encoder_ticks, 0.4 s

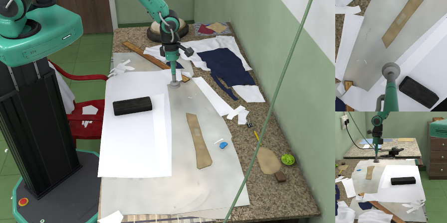R joints -44 52 11 79 -2 33 46, 460 370 138, 5 4 -100, 1 -100 -4, 40. Torso joints 855. Camera 1146 -455 944, -50 56 -66, 76 65 -2
1543,2642,2172,2947,2024,2424,2570,40,855

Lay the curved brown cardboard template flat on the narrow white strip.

1587,2832,2136,2751,2025,2442,2522,40,855
